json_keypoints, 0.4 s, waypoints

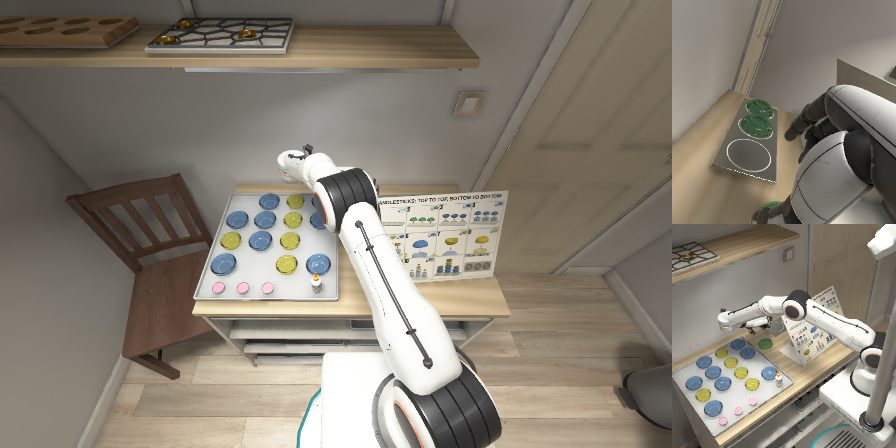R 752 66 114, 20 -40 -89, -15 -91 38, 70, tips 22 4 176, 21 129 178, 9 62 105, -14 57 93, -30 55 85. Base. Head 0 50. Camera 19 158 828, 64 0 -77, 0 -100 0
{"arm": {"points": [728.4, 114.3, 221.3, 758.9, 107.2, 96.9, 745.6, 24.6, 131.3], "thumb": [21.7, 3.6, 176.4], "index": [21.3, 128.9, 178.0], "middle": [8.7, 61.7, 105.3], "ring": [-13.8, 57.4, 93.4], "little": [-30.3, 55.3, 84.7]}, "base": [0.0, 0.0, 0.000], "head": [-0.001, 0.881]}

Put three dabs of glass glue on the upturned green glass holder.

{"arm": {"points": [735.4, 153.3, 237.2, 722.8, 142.7, 110.1, 748.4, 64.2, 146.0], "index": [21.4, 129.4, 177.9], "middle": [8.8, 62.0, 104.7], "ring": [-13.8, 57.5, 93.3], "little": [-29.8, 55.3, 84.5]}, "base": [0.1, -0.1, 0.000]}
